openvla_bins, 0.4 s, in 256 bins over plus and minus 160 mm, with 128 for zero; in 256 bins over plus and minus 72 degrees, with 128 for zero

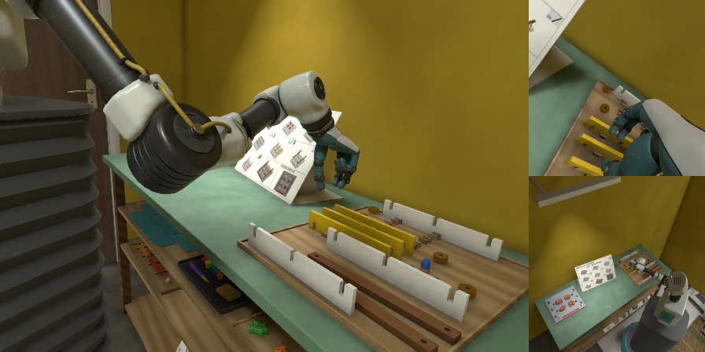R 150 15 784, -4 96 26, 86 -10 50, 34, tips 15 21 124, 24 70 126, 7 70 126, -10 40 65, -21 39 59. Base. Camera 1126, 5 -96 -27

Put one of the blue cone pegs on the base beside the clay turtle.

177 144 80 128 132 129 64 128 129 128 128 128 128 128 128 128 128 128 129 129 128 128 128 128 128
